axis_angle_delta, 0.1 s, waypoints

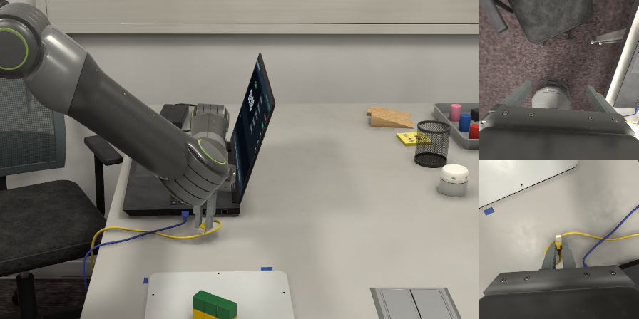R 346 -510 36, -24 6 -97, 24 97 0, 12. L 604 -53 199, 0 0 -100, 0 -100 0, 110. Camera -1109 -566 778, 92 -1 -38, -1 -100 0

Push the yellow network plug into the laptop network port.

right position: -0.6 -0.1 0.5; rotation: -0.57 -0.60 0.55 0.6; gripper: 0.0
left position: 0.0 0.0 0.1; rotation: -0.59 -0.80 -0.12 0.1
